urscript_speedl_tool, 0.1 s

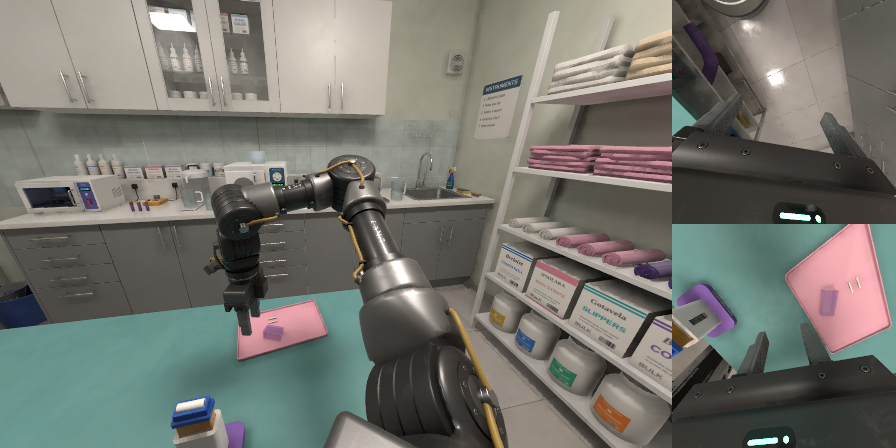R -202 400 423, 0 100 -1, 2 1 100, 46. L -548 295 -319, 0 100 0, -44 0 -90, 110. Base. Head -64 20. Camera 558, 0 34 94, 100 0 0

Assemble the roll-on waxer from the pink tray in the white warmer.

speedl(in_tool([-0.013, 0.142, 0.101, 0.00, -0.01, 0.23]), a=5) # right
rq_move(142) # right
speedl(in_tool([0.000, 0.000, 0.000, 0.00, 0.00, 0.00]), a=5) # left
rq_move(0) # left
set_base([0.000, 0.000, 0.00])
set_head([0.00, 0.00])
